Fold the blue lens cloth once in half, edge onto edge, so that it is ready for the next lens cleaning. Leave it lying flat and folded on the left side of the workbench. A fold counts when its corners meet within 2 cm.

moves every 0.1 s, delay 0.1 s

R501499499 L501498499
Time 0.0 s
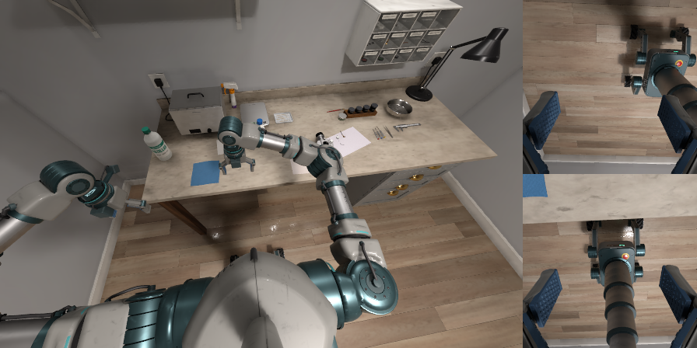C559 R476648344500600499599500514096e552617333 L394637299500600501599500513096e358590228

B501504500
B504515500
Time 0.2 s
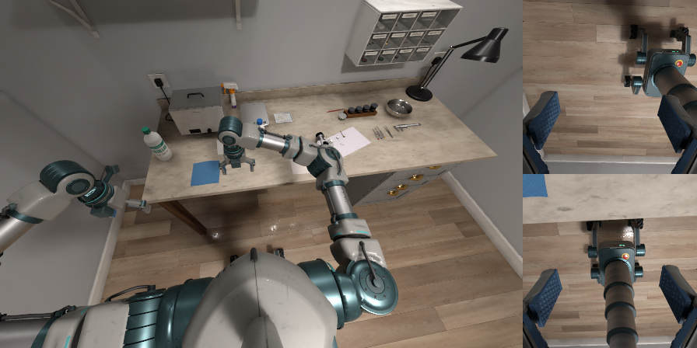C559 R476648344500600499599500514096e552617333 L394637299500600501599499513096e358590228

R500498499 B507530500
B510543500
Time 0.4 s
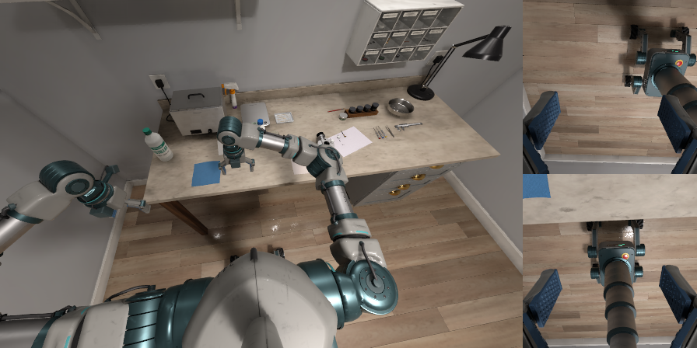C559 R474648344499600499599501514096e549617333 L392636299499600501599500513096e355590228

B512552500
B514555500
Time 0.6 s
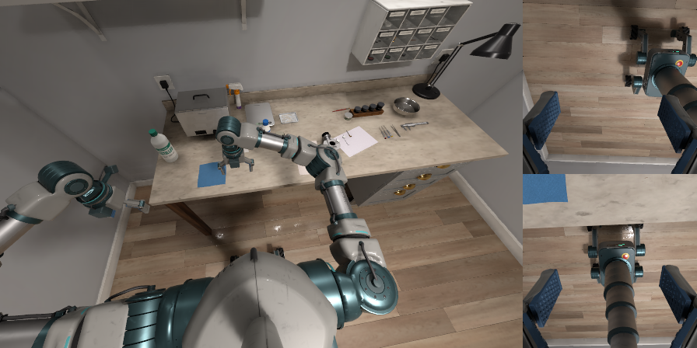C559 R472648344499600499599501514096e548617332 L390636299499600501599501513096e355591227

B513554500
B512547500
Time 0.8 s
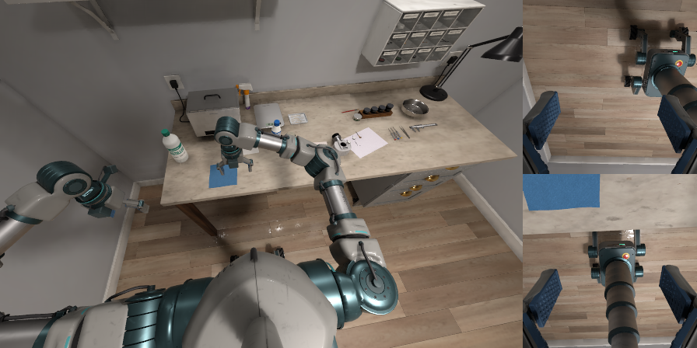C559 R474648343501600499599500514096e551617333 L392637299501600501599499513096e359592227

B509536500
B506522500
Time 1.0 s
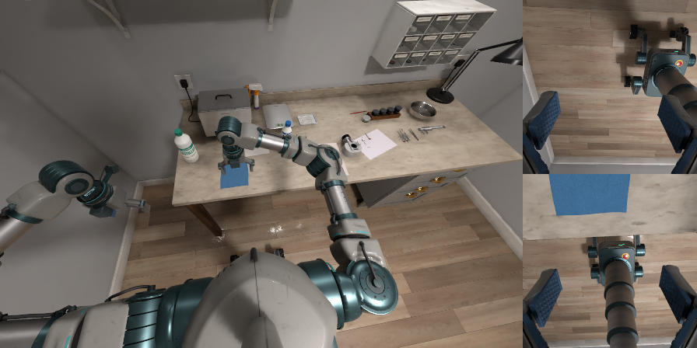C559 R477648344501600500599499514096e557617333 L395638299501600501599498513096e363591228

B503509500
hold
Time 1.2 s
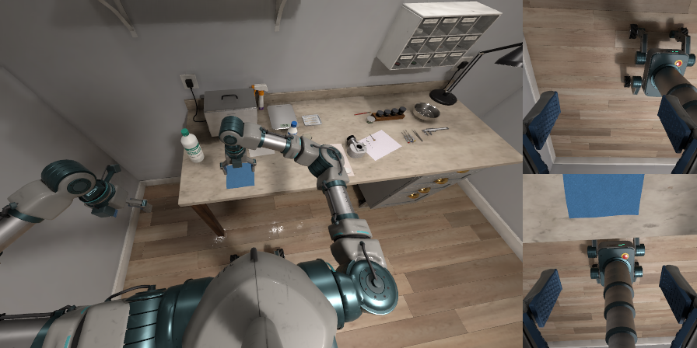C559 R480648344501600499599499514096e559618333 L397638299501600501599498513096e365588228

hold
L504497500
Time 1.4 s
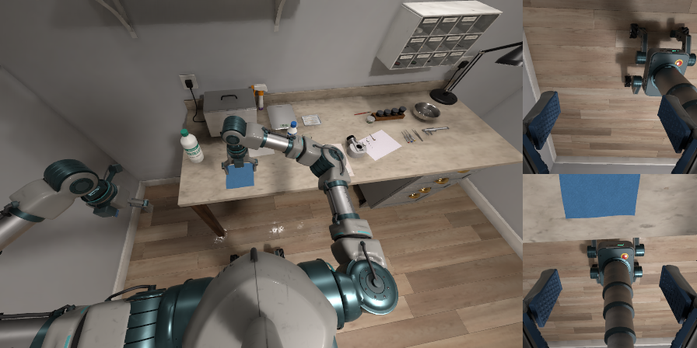C559 R479648344500600499599500514096e556618334 L397637299500600500599500513096e361587229

hold
hold
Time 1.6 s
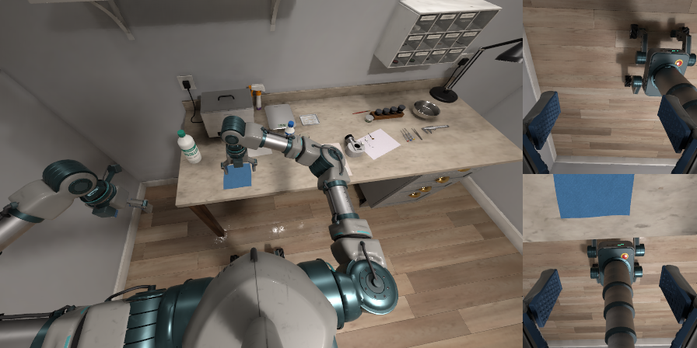C559 R476648344500600499599501514096e551618333 L394636299500600501599500513096e357588228

hold
hold
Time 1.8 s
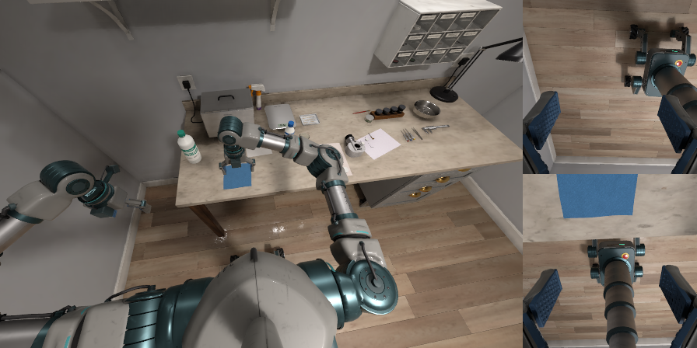C559 R476648344500600499599500514096e551617333 L394637299500600501599500513096e357589228

hold
hold
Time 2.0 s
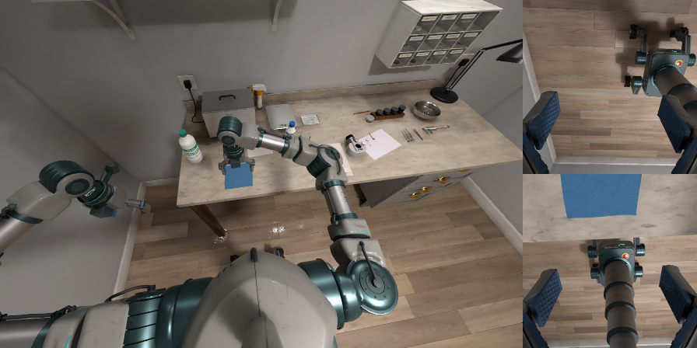C559 R476648344501600499599500514096e552617333 L394637299501600501599499513096e359590228

R509515511500501501460e510497500 B500500500
R514532523501501501460e516492501 L502498499
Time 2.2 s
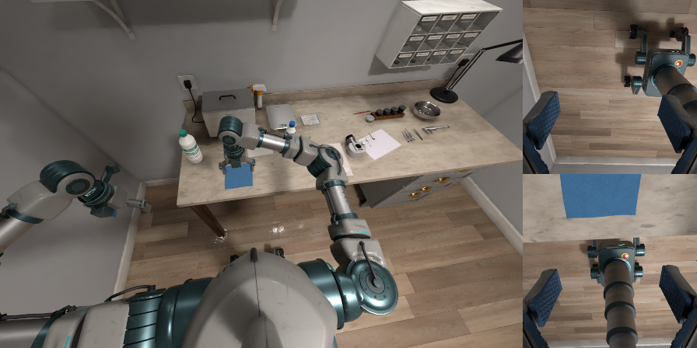C559 R476649344500600499599500514096e552617333 L394637299501600501599499513096e359590228

R515539526501501501460e516503500
R513539522500501501460e511516499
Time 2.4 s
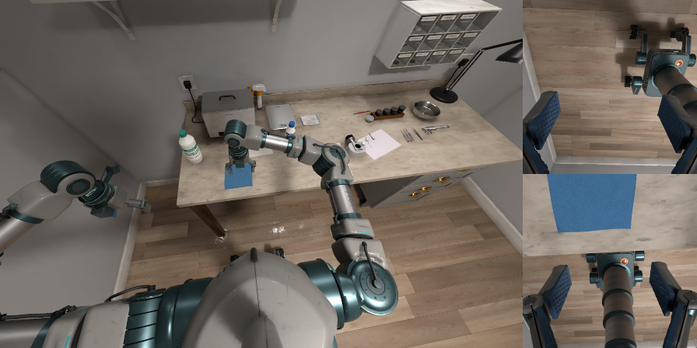C559 R480660351500600500599500512060e558617333 L394637299501600501599499513096e358590228

R511539518500501500465e505518499
R509538513501500500500
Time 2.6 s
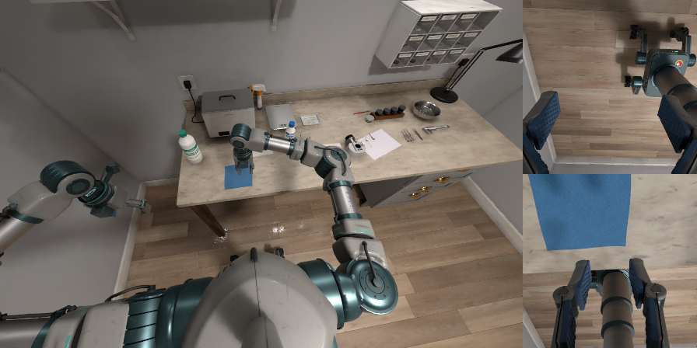C559 R482667355500600499599500512034e559619333 L394637299500600501599499513096e358590228

R506522507
hold
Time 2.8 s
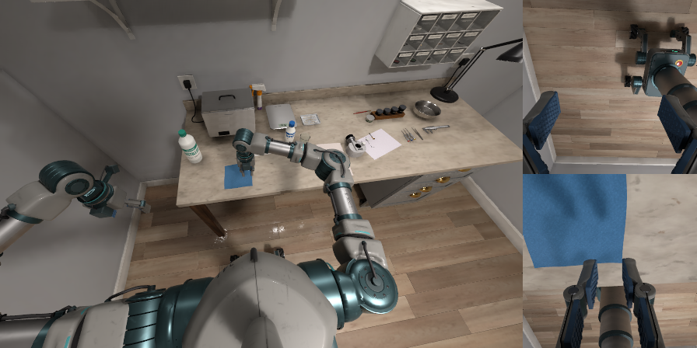C559 R483674357500600500599500512025e560623333 L394637299500600501599499513096e358590227

R501499499
hold
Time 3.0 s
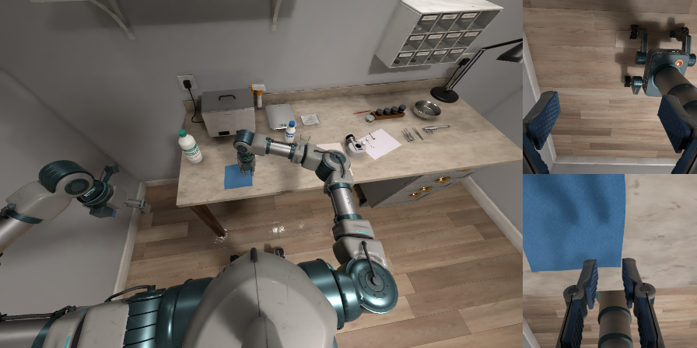C559 R483674357500600500599500512025e560624333 L394637299500600501599499513096e358590227

R501500500
R500507507500501500500
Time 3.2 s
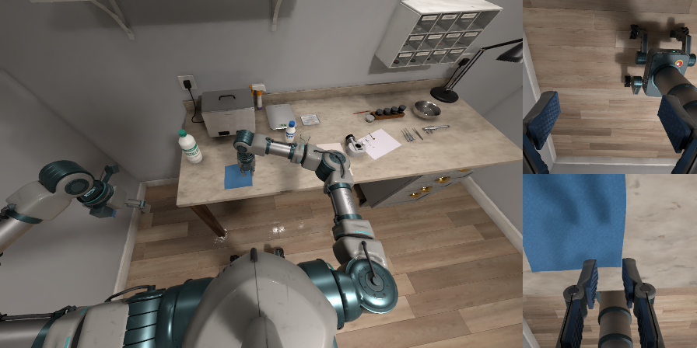C559 R483675358500600500599500512025e560624333 L394637299500600501599499513096e358590228

R500514514500503500500
R500516516500503500500
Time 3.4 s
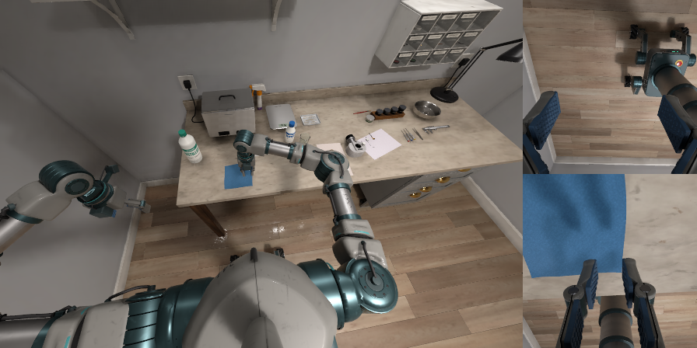C559 R483677360500600500599500511025e559624333 L394637299500600501599499513096e358590228

R499516514500502500500
R499515510
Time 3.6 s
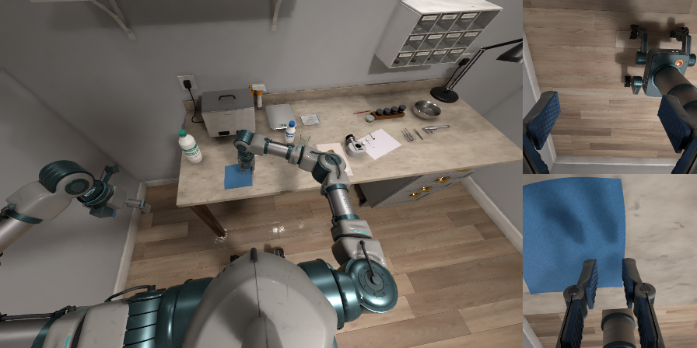C559 R483681364500600500600500509025e558626332 L394637299500600501599499513096e358590227

R500512506501501500500
R501506502
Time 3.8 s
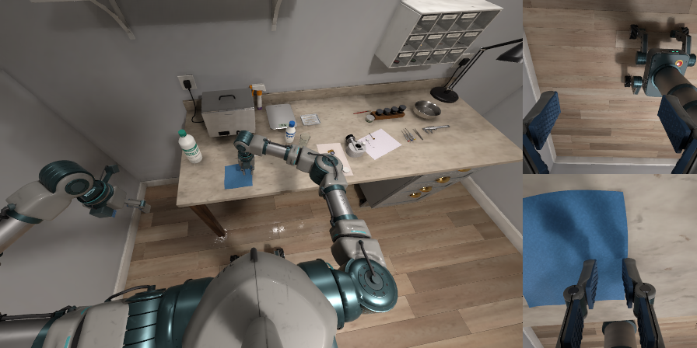C559 R483685366500600499600500508025e556628332 L394637299500600501599499513096e358590227

hold
hold
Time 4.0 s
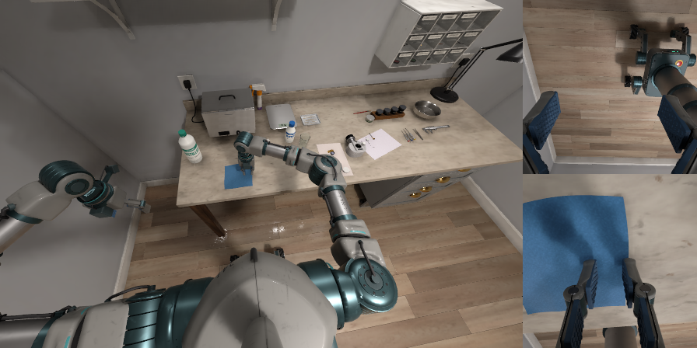C559 R482686366500600500600500508025e555629332 L394637299500600501599499513096e358590227

hold
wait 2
R502497498
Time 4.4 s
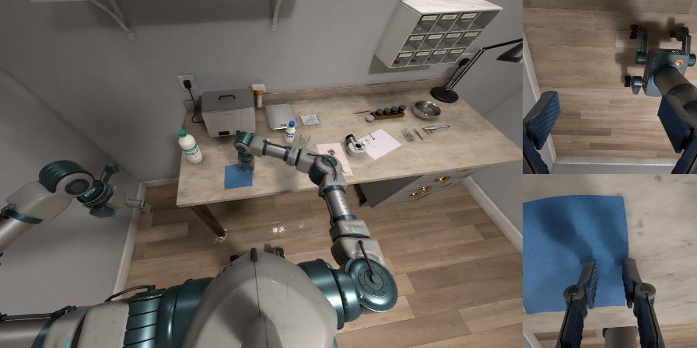C559 R482686366500600500600500508025e556629332 L394637299500600501599499513096e358590228

hold
hold
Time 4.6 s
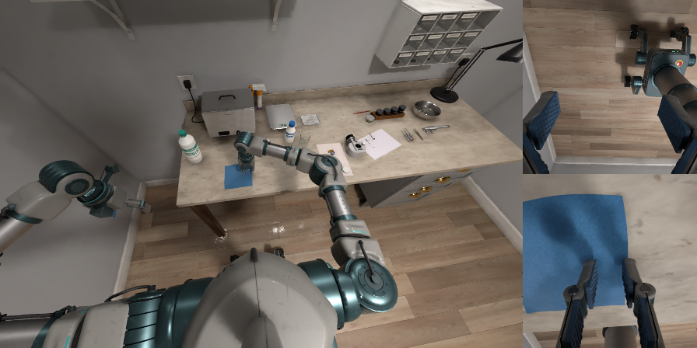C559 R483685366500600500600500508025e556629332 L394637299500600501599499513096e358590228

hold
R501500499
R501502498
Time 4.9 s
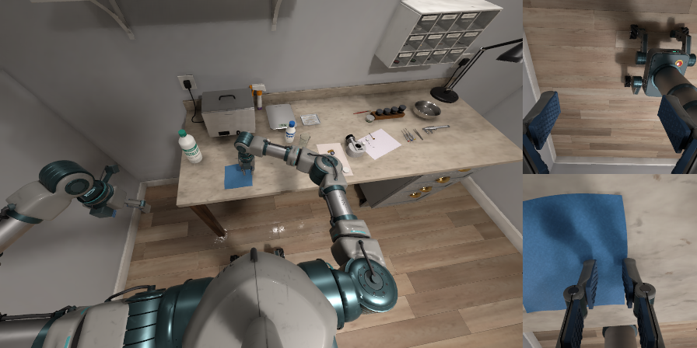C559 R483685366500600500600500508025e556629332 L394637299500600501599499513096e358590228

R501503497
R502503498
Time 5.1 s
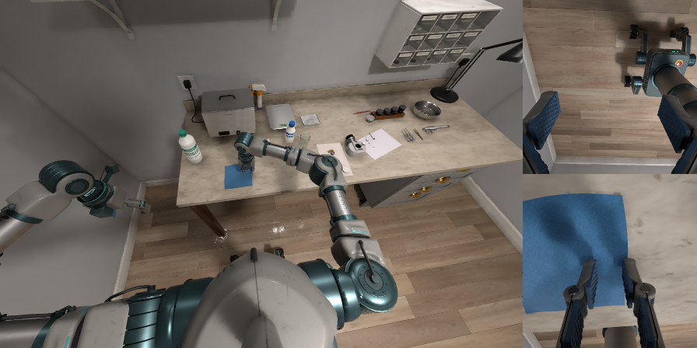C559 R483686366500600500600500508025e556629332 L394637299500600501599499513096e358590228

R502503499
R501503499499500500500
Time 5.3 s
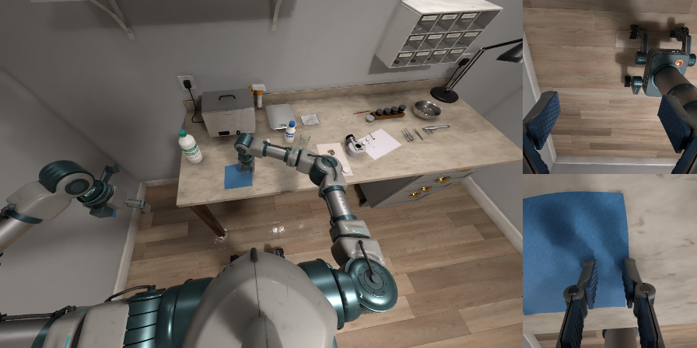C559 R483687365500600500600500508025e556630332 L394637299500600501599499513096e358590228

R501503499
R501503499
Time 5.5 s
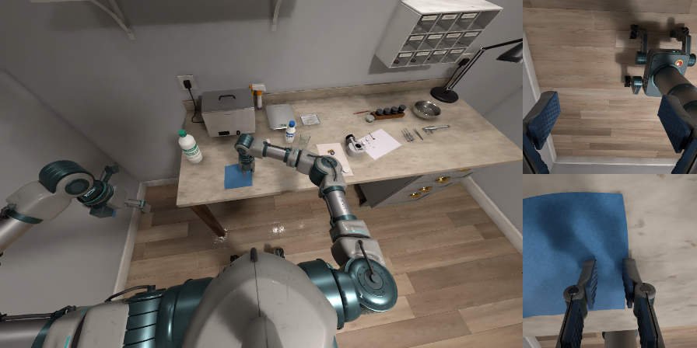C559 R483688365500600500600500508025e556630332 L394637299500600501599499513096e358590228

R501498499
hold
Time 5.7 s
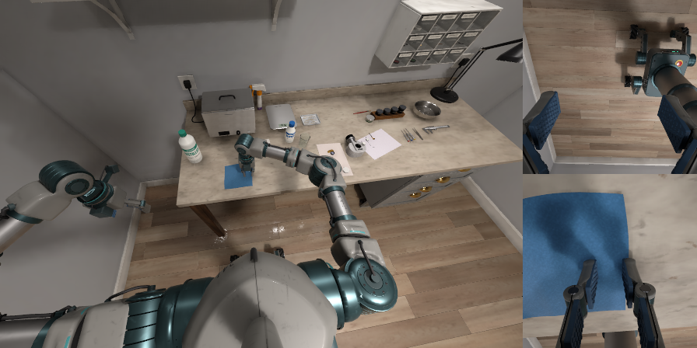C559 R483688366500600499600500508025e556631332 L394637299500600501599499513096e358590228

hold
R501499499
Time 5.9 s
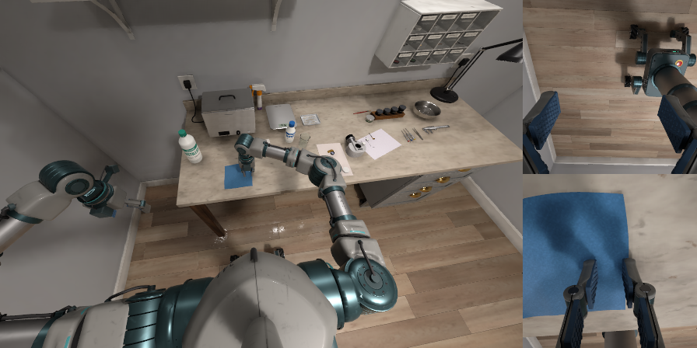C559 R483688366500600499600500508025e556630332 L394637299500600501599499513096e358590228

hold
hold
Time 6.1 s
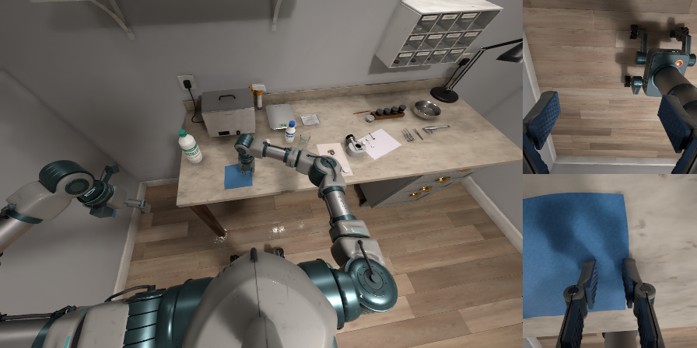C559 R483688366500600499600500508025e556630332 L394637299500600501599499513096e358590228

R501500499
R501501499500500501490
R502501499500500501490
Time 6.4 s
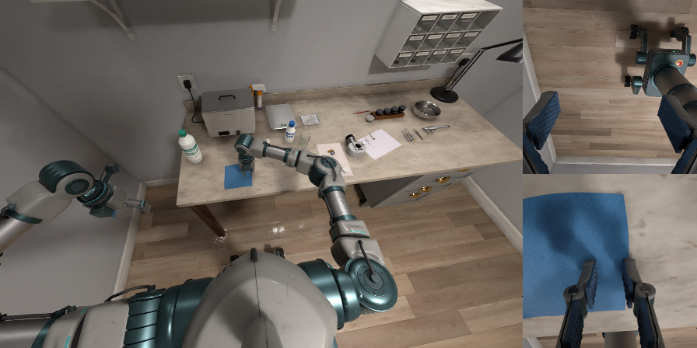C559 R483688366500600499600500508025e556630332 L394637299500600501599499513096e358590228

R502501499500500500490
R501501499500500500492
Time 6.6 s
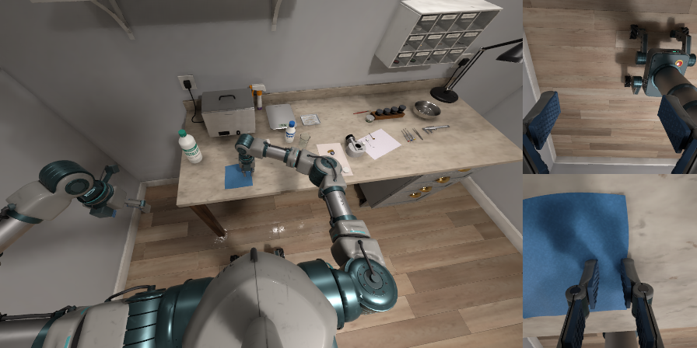C559 R483688366500600499600500508016e556631332 L394637299500600501599499513096e358590228

R501501499500500500492
R501501499500499500493
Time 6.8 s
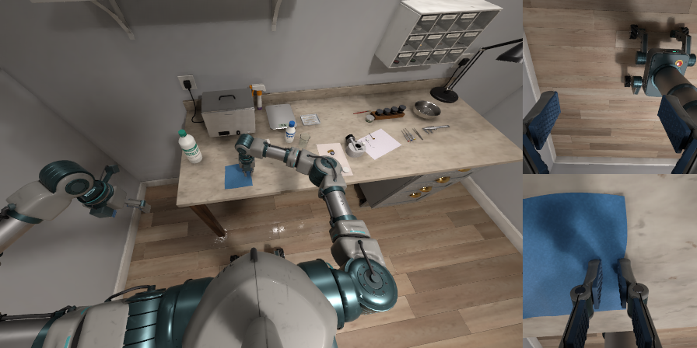C559 R483688366500600500600500508014e556631332 L394637299500600501599499513096e358590228

R501501499500499500495
hold
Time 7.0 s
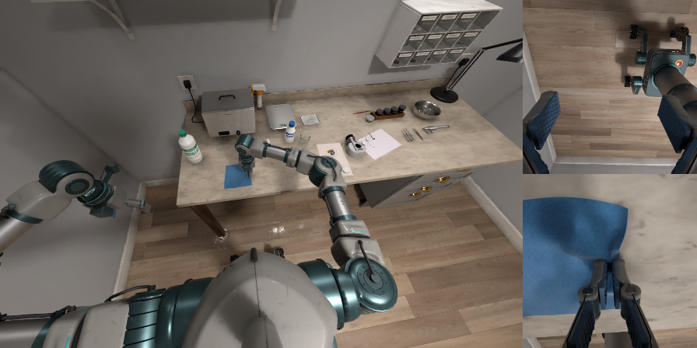C559 R483689366500600500600500508004e556631332 L394637299500600501599499513096e358590228

R501500499
hold
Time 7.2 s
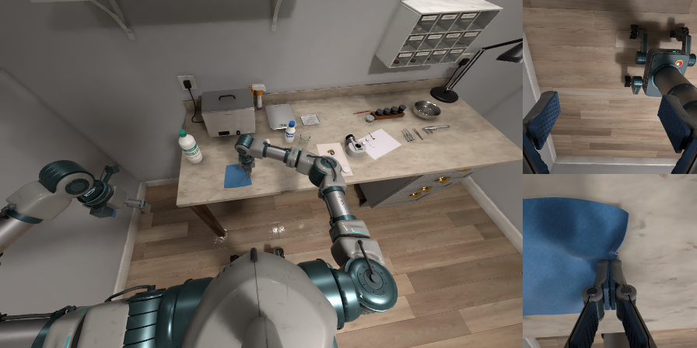C559 R483689366500600500600500508000e556631332 L394637299500600501599499513096e358590228

hold
hold
R508497500
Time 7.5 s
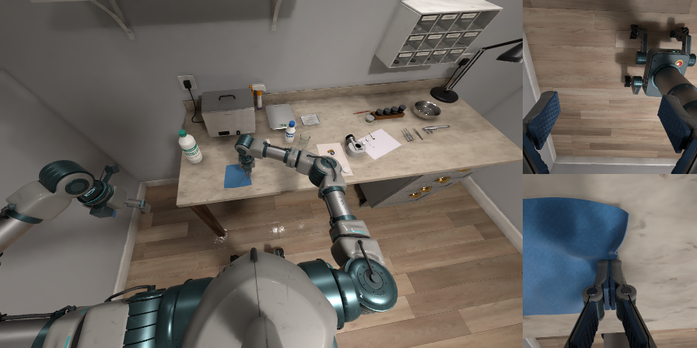C559 R483689366500600500600500508000e556631332 L394637299500600501599499513096e358590228

R515493501501499500500
R519492502
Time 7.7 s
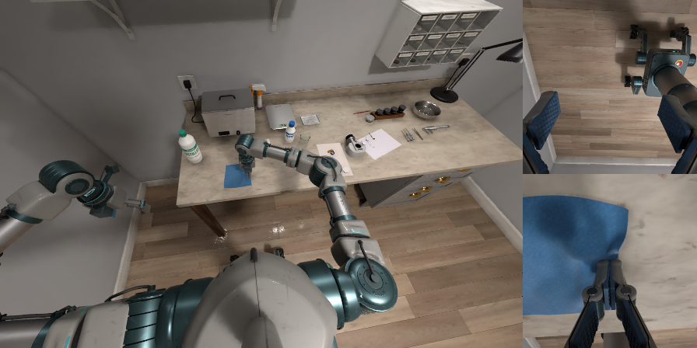C559 R484688366500600499600500508000e557631332 L394637299501600501599499513096e358590228

R520493502500498501500
R514496501
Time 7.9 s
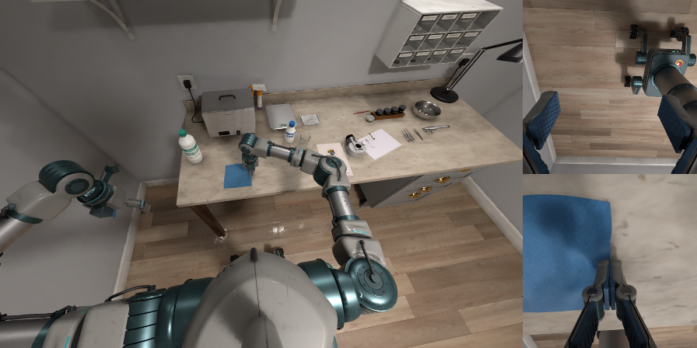C559 R488687366500600500600500509000e561630332 L394637299501600501599499513096e358590228

R505498500
hold
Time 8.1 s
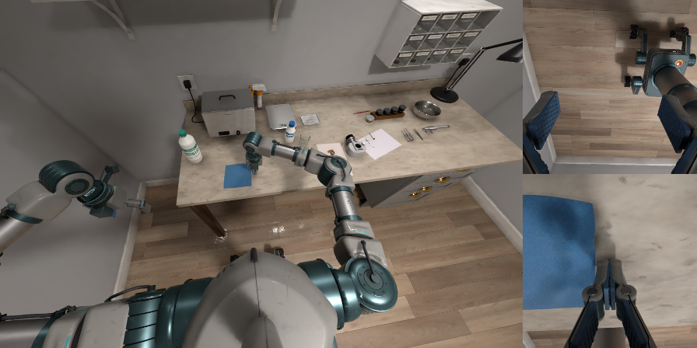C559 R491686367499600500599501511000e564630332 L394637299500600501599499513096e358590228

hold
R492497498500502499526
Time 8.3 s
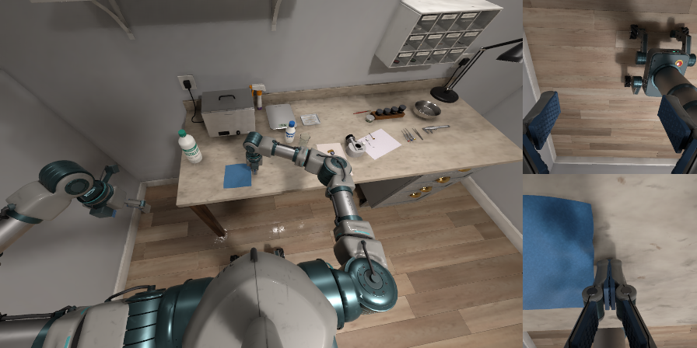C559 R491686367499600500599501511000e564630331 L394637299500600501599499513096e358590227

R484495497500503499500
R480497496
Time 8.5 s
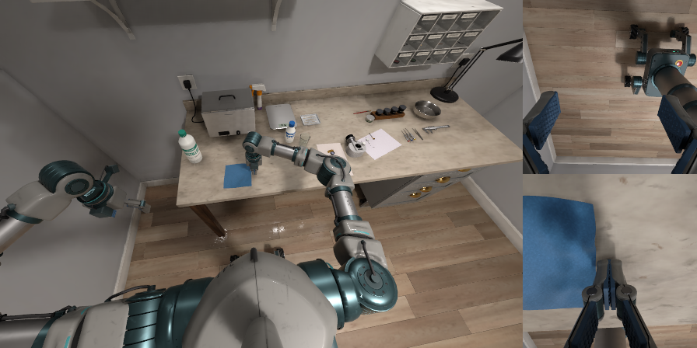C559 R489686366500600500600500510002e562630332 L393637299500600501599499513096e358590228

R482501496
R489501497
